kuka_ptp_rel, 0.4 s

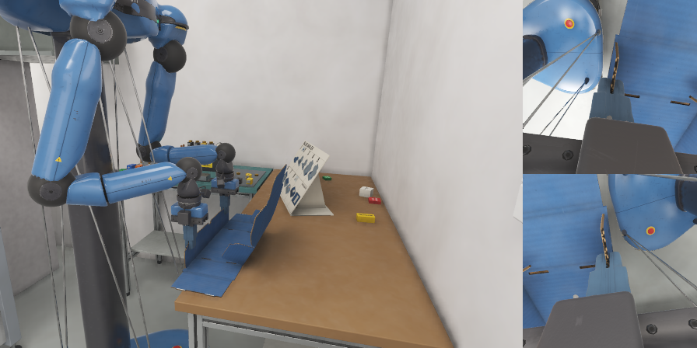R joints -33 -26 124 0 -98 129, 242 -111 67, 0 0 -100, -99 11 0, 2. L joints -11 -23 122 0 -99 91, 287 178 64, 0 0 -100, 99 -17 -1, 2. Torso joints 809. Base. Camera 512 -944 507, -8 96 -25, 100 9 3

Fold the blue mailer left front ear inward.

R: PTP_REL {A1 0.75, A2 0.46, A3 -0.29, A4 0.20, A5 -0.30, A6 -2.95}
R: GRIP(0.0)
L: PTP_REL {A1 0.10, A2 0.23, A3 -0.19, A4 0.19, A5 0.08, A6 -4.32}
L: GRIP(0.0)
